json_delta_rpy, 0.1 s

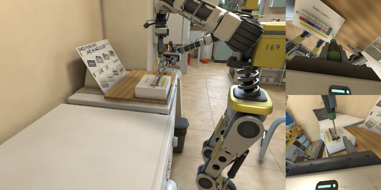R 425 -206 998, 6 99 -14, 100 -6 0, 60. L 443 -113 1089, 0 0 -100, 46 -89 0, 29. Base. Camera 100 948 1277, 36 -85 -39, -92 -39 -1

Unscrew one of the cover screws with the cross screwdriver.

{"left": {"position": {"x": 0.9, "y": -0.7, "z": 0.9}, "rotation": {"roll": 0.0, "pitch": 0.0, "yaw": -11.4}, "grip": 0.17}}
